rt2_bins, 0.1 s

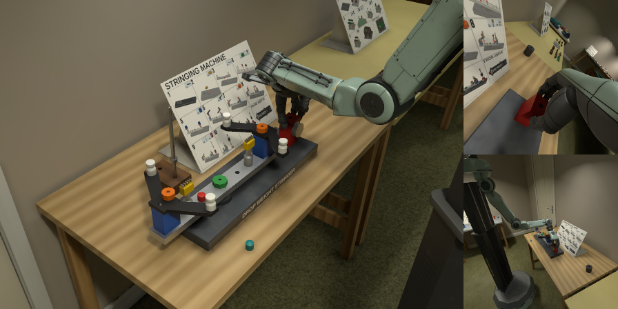R 589 159 125, -4 -7 -100, 64 -77 3, 47, tips 20 23 149, 31 89 150, 8 89 150, -14 52 67. Base. Camera -588 579 895, 79 -16 -59, -19 -98 1

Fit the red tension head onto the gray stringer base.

0 128 128 128 128 128 128 146 128 127 128 128 129 128 128 128 128 128 128 128 128 128 128
